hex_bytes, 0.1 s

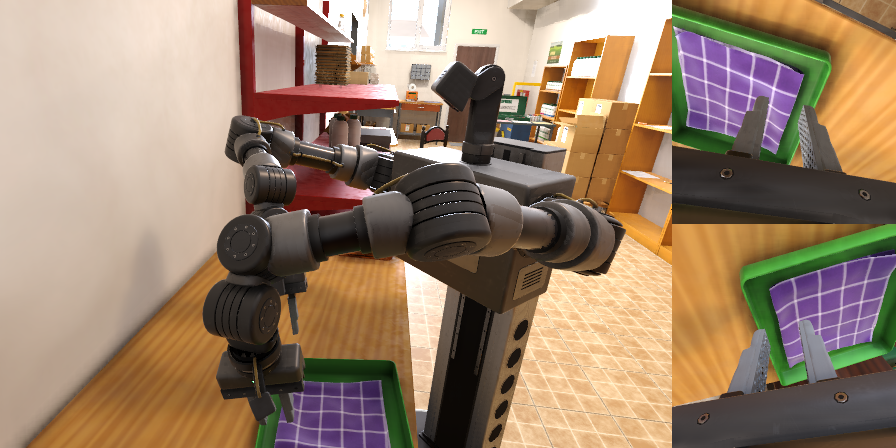R -81 486 671, 18 94 -28, 98 -17 5, 29. L -69 486 461, 16 97 17, -99 16 -1, 29. Base. Camera 1414, 2 36 93, 100 -4 0

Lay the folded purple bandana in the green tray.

85180374081E80F7D5A9983E7B67647DE7F37F8AB1800800800
